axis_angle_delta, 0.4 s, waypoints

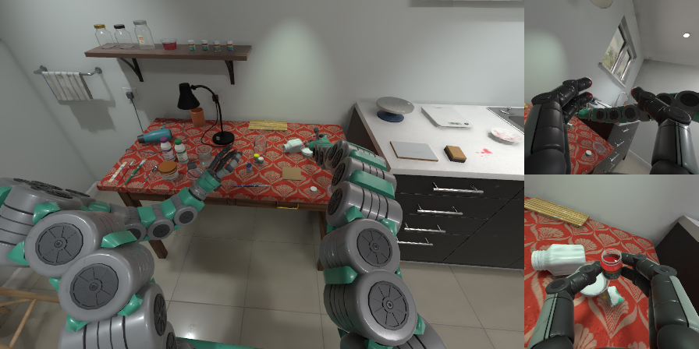R 1003 -148 113, 93 5 -36, 18 -93 33, 21, tips 0 -20 145, 12 18 146, -12 19 147. L 599 161 304, 61 -61 50, -79 -49 37, 55, tips 0 37 145, 12 -36 147, -12 -36 147. Camera 33 9 738, 74 8 -67, 11 -99 0

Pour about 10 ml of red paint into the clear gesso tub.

right position: 2.7 -0.1 -1.2; rotation: -0.92 -0.22 0.32 15.8; gripper: 0.6; thumb: 0.0 1.7 -0.6; index: 0.0 -1.3 -0.4; middle: 0.0 -1.4 -0.5
left position: 0.0 0.0 0.0; rotation: 0.14 -0.23 -0.96 0.1; gripper: 5.6; thumb: 0.0 0.1 0.0; index: 0.0 0.0 0.0; middle: 0.0 0.0 0.0
